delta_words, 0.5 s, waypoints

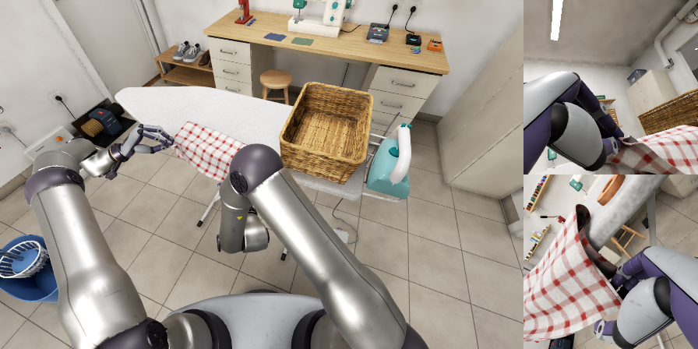R -128 629 443, -81 15 57, 59 26 77, 30, tips 16 28 137, 25 75 138, 5 75 138, -14 76 134. L -318 517 535, 91 35 21, -26 90 -35, 0, tips 12 -40 135, 22 -49 136, 5 -53 138, -12 -52 134. Camera 1436, 0 79 61, 100 0 0

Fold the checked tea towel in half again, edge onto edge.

R left 6 up 2 close 7t500504500i500497500m500497500r501495500 L right 0t509466483i498520489m500513492r500500500
